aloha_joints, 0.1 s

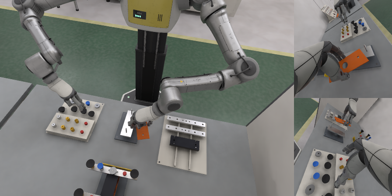R joints 33 71 -50 116 85 -46 -26, 541 -289 133, 0 0 -100, 37 93 0, 104, tips 9 -10 133, 26 112 135, 6 113 135, -11 43 72. L joints 47 46 -64 111 60 -49 1, 579 73 118, 1 -1 -100, -35 94 -2, 51, tips 13 -17 134, 26 -84 136, 7 -84 135, -11 -46 60. Torso joints 890. Base. Camera 968 138 860, -59 -8 -80, -20 98 5
[0.814, 0.810, -1.124, 1.941, 1.055, -0.856, 0.011, 0.49, 0.013, -0.017, 0.134, 0.026, -0.084, 0.136, 0.007, -0.084, 0.135, -0.011, -0.046, 0.060, 0.568, 1.236, -0.867, 2.026, 1.489, -0.809, -0.459, 1.00, 0.009, -0.010, 0.133, 0.026, 0.112, 0.135, 0.006, 0.113, 0.135, -0.011, 0.043, 0.072, 0.890, 0.000, 0.000, 0.000]

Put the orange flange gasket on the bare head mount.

[0.877, 0.777, -1.154, 1.933, 1.187, -0.862, -0.137, 0.35, 0.014, -0.038, 0.131, 0.025, -0.073, 0.134, 0.007, -0.074, 0.133, -0.011, -0.046, 0.060, 0.568, 1.236, -0.866, 2.026, 1.490, -0.808, -0.460, 1.00, 0.009, -0.010, 0.133, 0.026, 0.112, 0.135, 0.007, 0.113, 0.135, -0.011, 0.043, 0.072, 0.890, 0.000, 0.000, 0.000]
